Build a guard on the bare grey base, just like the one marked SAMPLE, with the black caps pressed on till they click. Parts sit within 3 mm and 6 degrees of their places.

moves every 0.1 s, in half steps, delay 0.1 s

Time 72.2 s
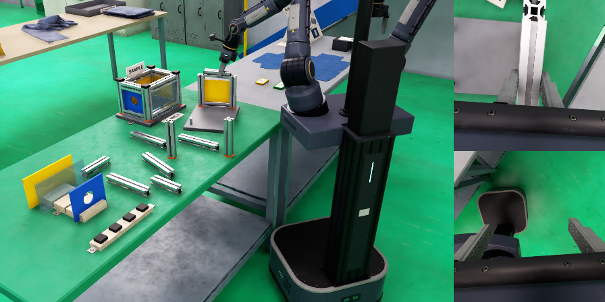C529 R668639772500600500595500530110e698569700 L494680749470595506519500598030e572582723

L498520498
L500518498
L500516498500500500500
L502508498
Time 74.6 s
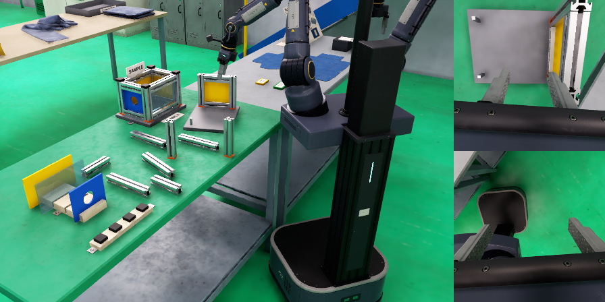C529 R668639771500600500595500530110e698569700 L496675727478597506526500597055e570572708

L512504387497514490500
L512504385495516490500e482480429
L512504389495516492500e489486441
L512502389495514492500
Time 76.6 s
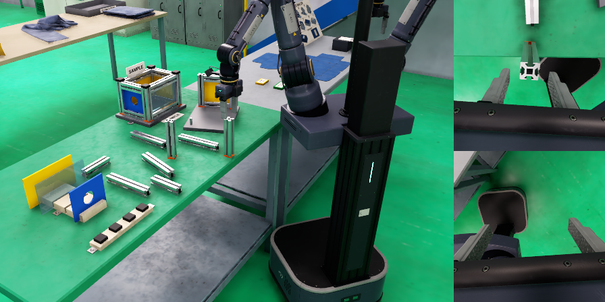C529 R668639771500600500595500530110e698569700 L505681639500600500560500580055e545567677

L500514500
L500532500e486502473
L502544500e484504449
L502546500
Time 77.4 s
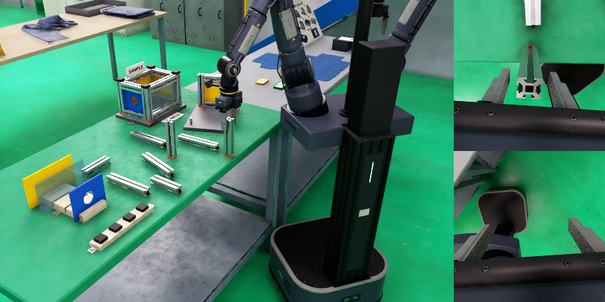C529 R668639771500600500595500530110e698569700 L504693640500600499560500580055e542568660

hold
L500500500500500500466
hold
hold
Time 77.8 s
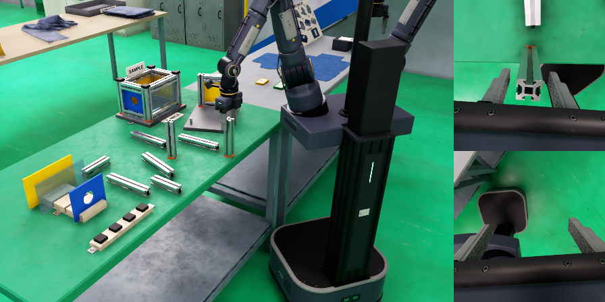C529 R668639771500600500595500530110e698569700 L504693640500600499560501580055e542568658

hold
hold
hold
hold
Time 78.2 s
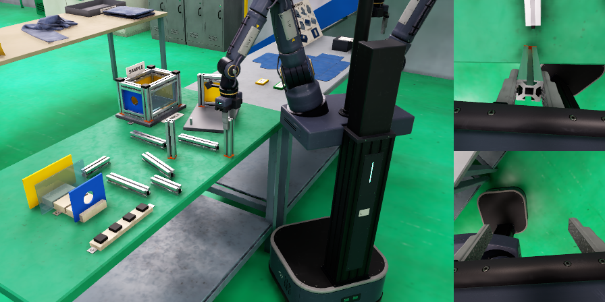C529 R668639771500600500595500530110e698569700 L504693640500600499560500580030e542568658

hold
L502496498
L502480500
L501464506500498500500
L496446524500492500500
L494438547500488500500
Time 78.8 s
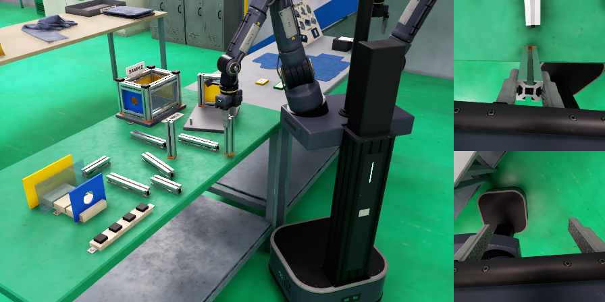C529 R668639771500600500595500530110e698569700 L504689640500600499559500581030e543568666

L492444565500484502500
L490456571502482500500
L493472557502484500500
L494484543502490500500
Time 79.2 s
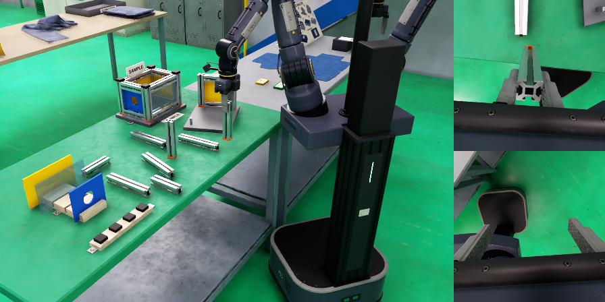C529 R668639772500600500595500530110e698569700 L503678652500600499550501586030e548569691

L498494520500494500500
hold
L502498498
hold
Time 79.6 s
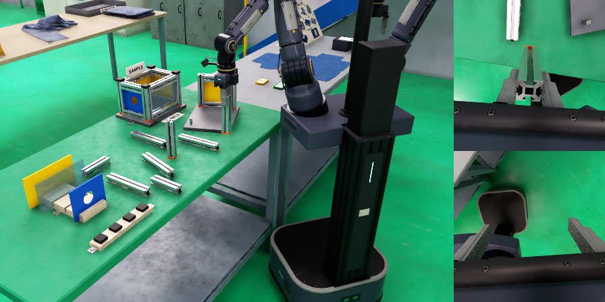C529 R668639771500600500595500530110e698569700 L502676658500600500546500589030e550570697

L500498502
L497494516500496500500
L495488537500490500500
L491484563500484500500
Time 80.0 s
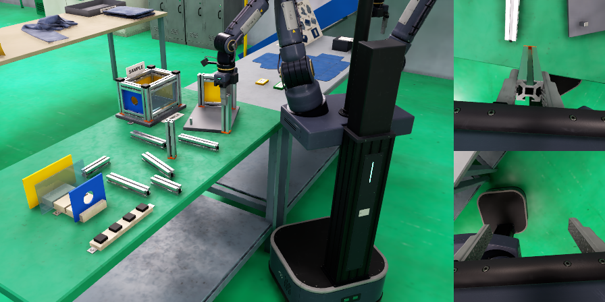C529 R668639771500600500595500530110e698569700 L501676660500600500544500590030e551571698

L489482583502480500500
L486480598502476500500
L487478600500476500500
L487480600500476500500e538534565
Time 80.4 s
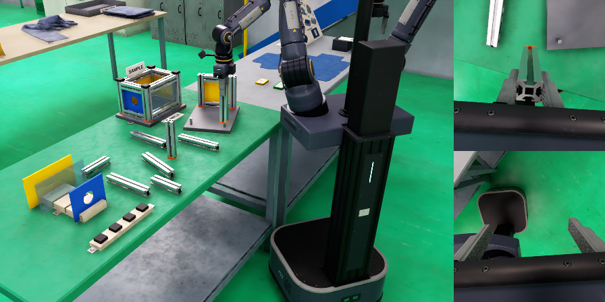C529 R668639771500600500595500530110e698569700 L499672677500600500530500595030e557575710

L488486591502480500500e529532554
L491500563502488500500
L494508541502494500500
L498508518
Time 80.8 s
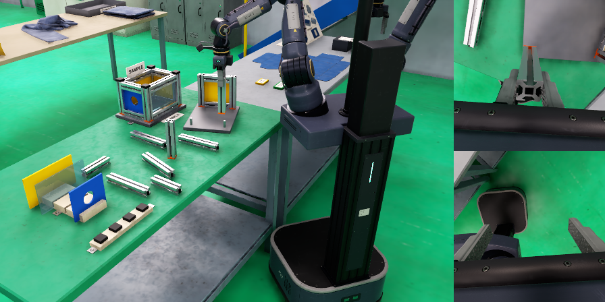C529 R668639772500600500595500530110e698569700 L497671694500600500519500598030e563581721

hold
L500500498
hold
L502500498
L508508495
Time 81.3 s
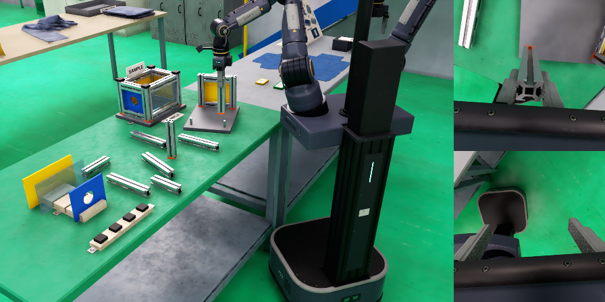C529 R668639771500600500595500530110e698569700 L496672695500600500518500598030e563582721

L516520495
L518526494
L514524495
L508520495
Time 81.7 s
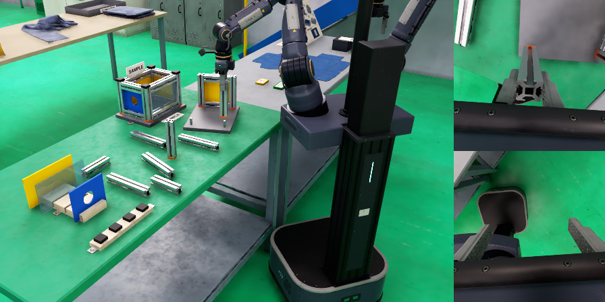C529 R668639771500600500595500530110e698569700 L499676695500600500518500598030e563582722

L502520498
L500520498
L502520498
L502520496
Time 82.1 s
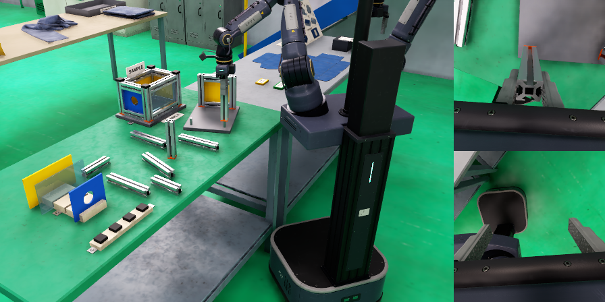C529 R668639772500600500595500530110e698569700 L500681695500600500518500598030e561582722

L500522498
L500524498
L500528498e483512510
L500524498e485510509
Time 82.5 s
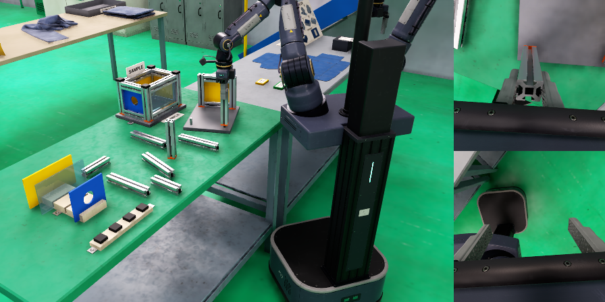C529 R668639772500600500595500530110e698569700 L500686695500600500518500598030e558583722

L502518498
L502510498
hold
hold
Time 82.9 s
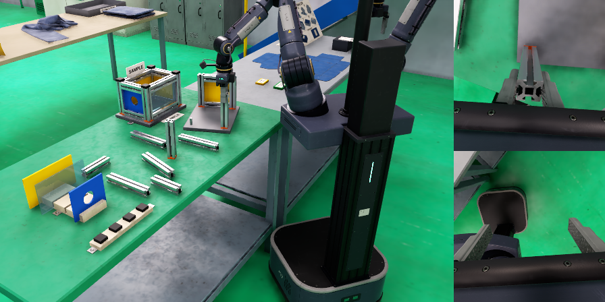C529 R668639771500600500595500530110e698569700 L500689695500600500518500598030e556584723

hold
L500504498500500500515
L502504498500500500514
hold
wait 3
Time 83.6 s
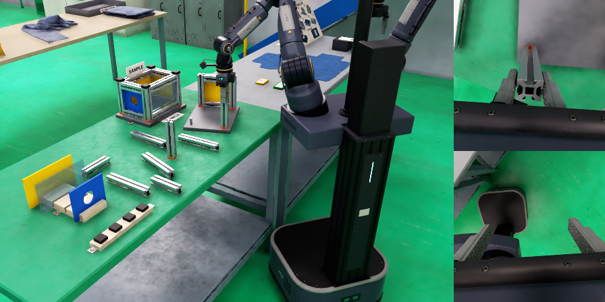C529 R668639772500600500595500530110e698569700 L500689695500600500518500598041e556584723

hold
L500498498
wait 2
L500480498
L500458496500500500510
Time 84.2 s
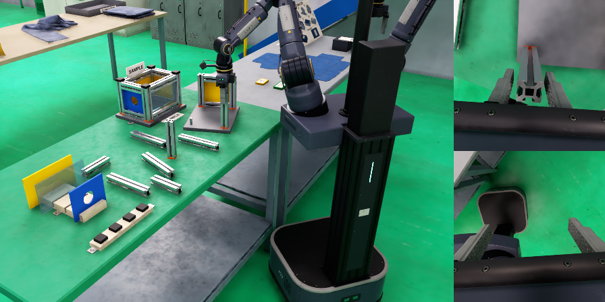C529 R668639772500600500595500530110e698569700 L500688695500600500518500598044e556584723

L500440496
L495436490
L475442468
L453460442e456490476
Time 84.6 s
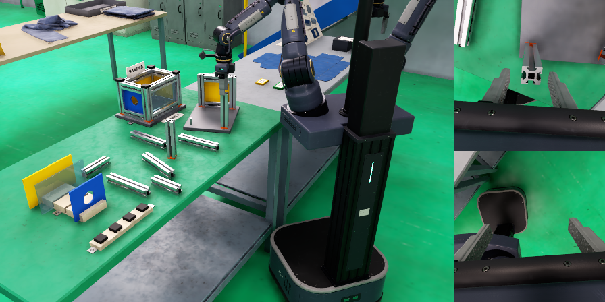C529 R668639772500600500595500530110e698569700 L498676692500600500518500598054e561581720

L435480423e425492466
L431492418e412494457
L428500416e409496450
L428502414e411502447
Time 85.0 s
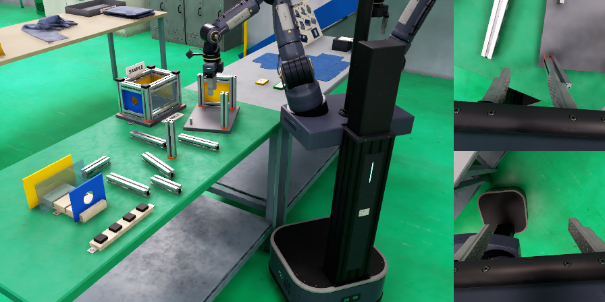C529 R668639772500600500595500530110e698569700 L484673677501600500518500598054e544579712

L430504416e417510449
L431502418e421516451
L428502416e421524451
L431502418e422530455
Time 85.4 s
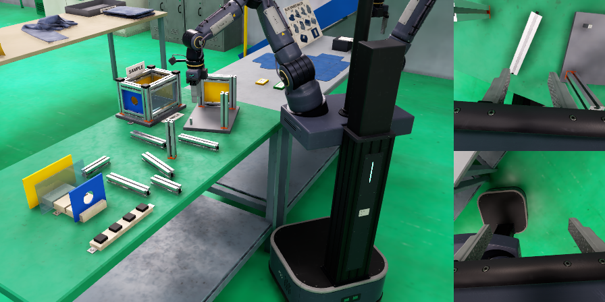C529 R668639771500600500595500530110e698569700 L471674662501600500518500598054e530581703

L433504418e424538456
L433504418e426544456
L437510421500500502500e430550456
L444516433e438550459
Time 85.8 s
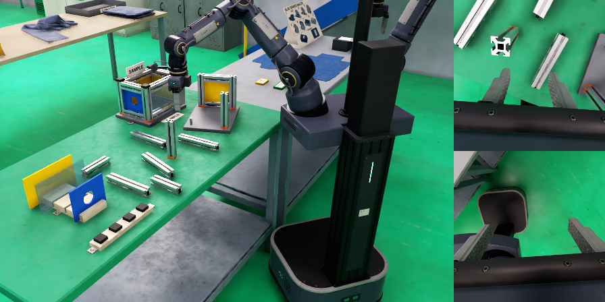C529 R668639771500600500595500530110e698569700 L455676643501600500518500598054e510592691

L462524453
L477526472
L493518489
L500506496
